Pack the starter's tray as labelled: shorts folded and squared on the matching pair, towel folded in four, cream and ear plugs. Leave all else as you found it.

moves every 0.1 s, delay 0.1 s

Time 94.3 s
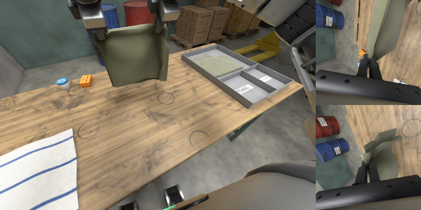C548 R498536375478580556529561426008e574515319 L453535357478580556529560426007e415495275 E483549

hold
hold
hold
hold
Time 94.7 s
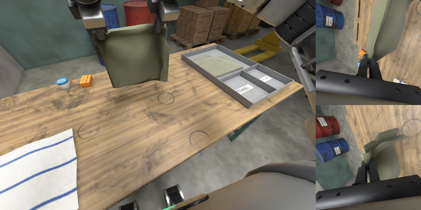C548 R498536375478580556529561426008e574515319 L453535357478580556529560426007e415495275 E483549

hold
hold
hold
hold
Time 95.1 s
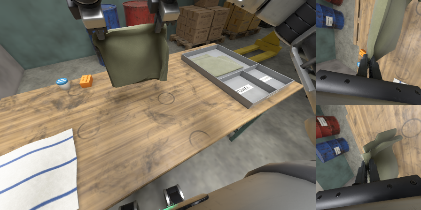C548 R498536375478580556529561426008e574515319 L453535357478580556529560426007e415495275 E483549

hold
hold
hold
hold
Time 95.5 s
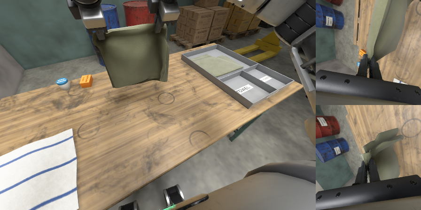C548 R498536375478580556529561426008e574515319 L453535357478580556529560426007e415495275 E483549

hold
hold
hold
hold
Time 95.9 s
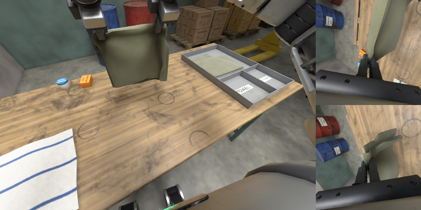C548 R498536375478580556529561426008e574515319 L453535357478580556529560426007e415495275 E483549

hold
hold
hold
hold
hold
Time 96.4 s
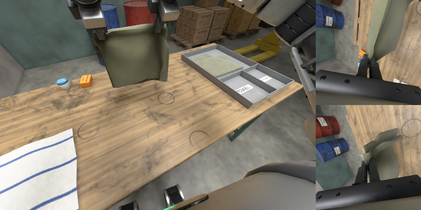C548 R498536375478580556529561426008e574515319 L453535357478580556529560426007e415495275 E483549

hold
hold
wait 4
B500500498
B499500492
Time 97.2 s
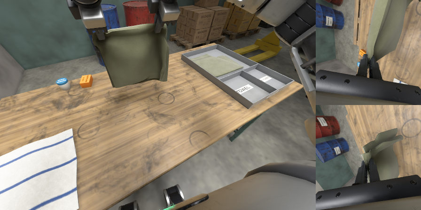C548 R498536375478580556529561426008e574515319 L453535357478580556529560426007e415495275 E483549

B497500484
B496500476
R502499499 B495500469
L501500500 B494500461
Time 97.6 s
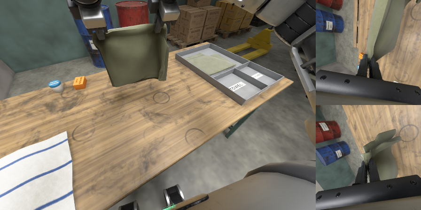C548 R499536375478580556529561426008e575515319 L453535357478580556529560426007e415495275 E483549

B492500454
L501499500 B491501447
R501499500 B491501442
L500499500500501501500 B490501436
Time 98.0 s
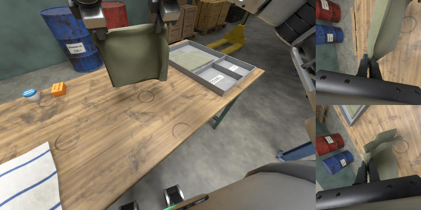C548 R499536375478580556529561426008e575515319 L453535358478580556529560426007e415495275 E483549

R501500500 L501500500 B489500431
B488500427
B488501424
R500499500 B487501421
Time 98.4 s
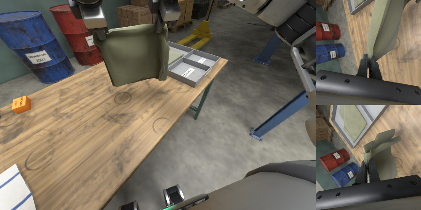C548 R499536375478580556529561426007e575515319 L453535358478580556528560425007e415495275 E483549

R500499500 B487501419
R501499500500501500500 B487501418
B487501418
B487501418
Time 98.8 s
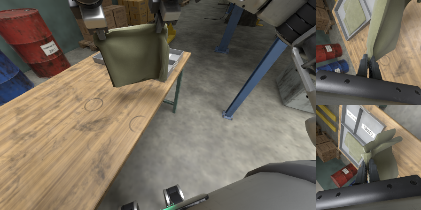C548 R499536375478580556528560426007e575515319 L454535358478580556528560425007e416495275 E483549

B487501419
B487501421
B487501424
B488501427
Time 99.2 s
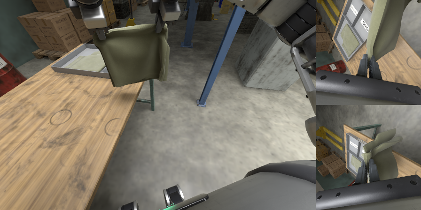C548 R499536375478580556528561426007e575515319 L453535358478580556528560425007e416495275 E483549

B489501431
B490501436
B491500442
B492500448
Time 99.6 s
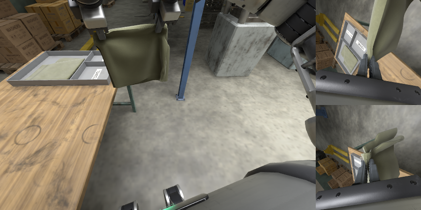C548 R499536375478580556528561426007e575515319 L453535358478580556528560425006e416495275 E483549

B493500454
R499500500 B494500461
L498499499 B495500469
B496500476
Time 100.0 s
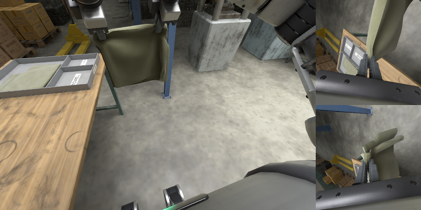C548 R499536375478580556528561426007e574515319 L453535358478580556528560425006e415495275 E483549

R499499499 B497500484
R499499499e501496499 L499500500 B498500492
B501500498
R499500500 B507500500
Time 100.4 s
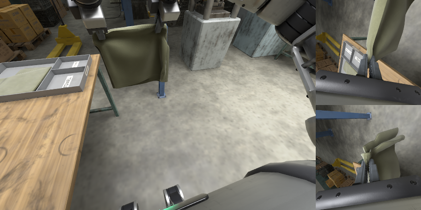C548 R499536375478579557528561426007e575514319 L453535358478580556528560425006e415495275 E483549

R500501501500500500500 B514500501
B521500500
R500500501 B527500500
L499500500 B533500500
